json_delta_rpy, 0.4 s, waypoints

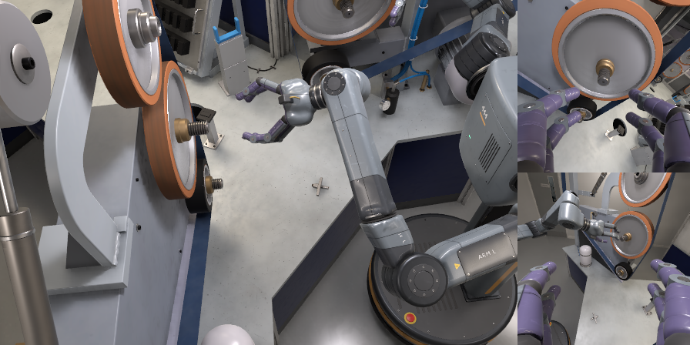R 363 -370 1403, 69 63 -36, 70 -70 13, 151, tips 22 -87 176, 22 87 176, -22 87 176, -22 -87 176. L 704 -111 1309, 88 -20 -43, 5 -86 50, 79, tips 22 50 176, 22 -49 176, -22 -49 176, -22 49 176. Camera 669 640 2187, 3 -55 -83, -99 9 -9

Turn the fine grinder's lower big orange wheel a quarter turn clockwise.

{"right": {"position": {"x": 0.0, "y": -0.3, "z": -0.1}}, "left": {"position": {"x": 11.3, "y": -2.4, "z": -5.8}, "rotation": {"roll": -0.2, "pitch": -2.9, "yaw": 1.5}, "grip": 0.53, "thumb": {"thumb_x": 0.0, "thumb_y": -0.6, "thumb_z": 0.2}, "index": {"index_x": 0.0, "index_y": -0.4, "index_z": 0.0}, "middle": {"middle_x": 0.0, "middle_y": -0.4, "middle_z": 0.0}, "ring": {"ring_x": 0.0, "ring_y": 0.4, "ring_z": 0.0}}}
